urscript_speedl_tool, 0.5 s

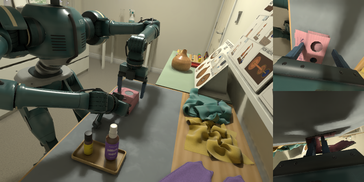R 6 395 593, 42 52 75, -87 1 49, 18. L 22 354 652, 0 100 0, 94 1 -33, 95. Base. Camera 412, 6 47 88, 99 -14 0

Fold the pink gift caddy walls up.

speedl(in_tool([0.000, 0.000, 0.000, 0.00, 0.00, 0.00]), a=5) # right
rq_move(214) # right
speedl(in_tool([0.000, -0.006, 0.012, 0.00, 0.00, -0.01]), a=5) # left
rq_move(83) # left
set_base([0.000, 0.000, 0.000])
